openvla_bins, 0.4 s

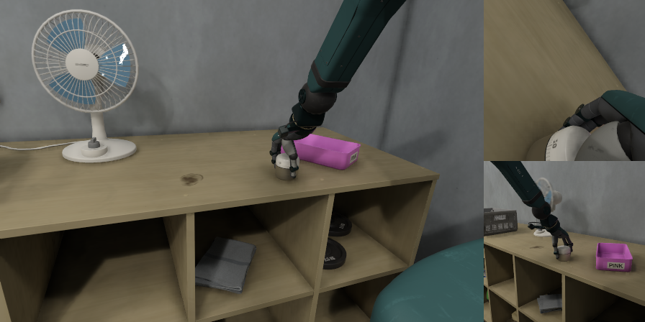R 116 19 825, 9 92 39, -43 -32 84, 56, tips 16 10 125, 21 80 125, 4 82 125. Camera 993, 4 -94 -34

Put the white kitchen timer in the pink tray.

128 119 125 128 128 128 106 127 130 128 128 125 128 128 125 128
